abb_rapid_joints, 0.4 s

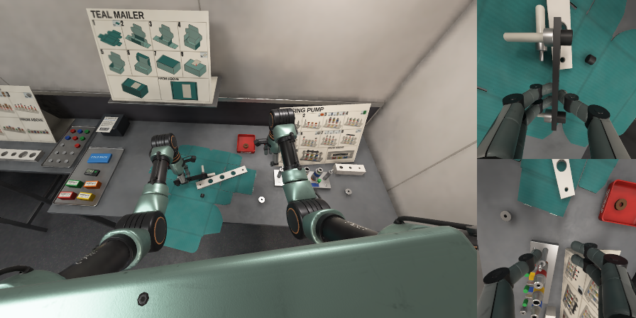R joints 23 -5 83 -5 -106 -2, 536 -205 146, 0 0 -100, 100 4 0, 45, tips 0 -31 145, 12 30 146, -12 30 147. L joints 26 -3 62 3 -96 8, 519 185 61, -15 -10 -98, -98 -10 16, 2, tips 0 9 145, 12 -11 146, -12 -10 147. Torso joints 908. Base. Head -7 57. Camera 124 -9 806, 54 -7 -84, -13 -99 0
T_ROB_R: MoveAbsJ [22.5,-4.9,83.3,-4.6,-105.5,-1.5], vmax, fine, tool0;
T_ROB_R: g_MoveTo 44.5;
T_ROB_R: Set_thumb [0.0,-31.4,145.3];
T_ROB_R: Set_index [11.5,30.0,146.4];
T_ROB_R: Set_middle [-11.5,30.4,146.5];
T_ROB_L: MoveAbsJ [26.0,-3.3,62.0,3.0,-96.4,8.3], vmax, fine, tool0;
T_ROB_L: g_MoveTo 1.9;
T_ROB_L: Set_thumb [0.0,8.5,145.1];
T_ROB_L: Set_index [11.5,-10.8,146.3];
T_ROB_L: Set_middle [-11.5,-10.2,146.8];
Set_torso [908.5];
Set_base [0.0,0.0,0.0];
Set_head [-7.2,57.1];

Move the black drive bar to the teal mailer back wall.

T_ROB_R: g_MoveTo 44.7;
T_ROB_R: Set_thumb [0.0,-31.3,145.3];
T_ROB_R: Set_index [11.5,30.6,146.4];
T_ROB_R: Set_middle [-11.5,30.5,146.5];
T_ROB_L: MoveAbsJ [24.1,1.4,65.4,4.0,-94.3,5.6], vmax, fine, tool0;
T_ROB_L: g_MoveTo 0.5;
T_ROB_L: Set_thumb [0.0,-13.2,133.1];
T_ROB_L: Set_index [11.5,6.5,137.8];
T_ROB_L: Set_middle [-11.5,8.9,137.8];
Set_base [0.0,-0.1,0.0];
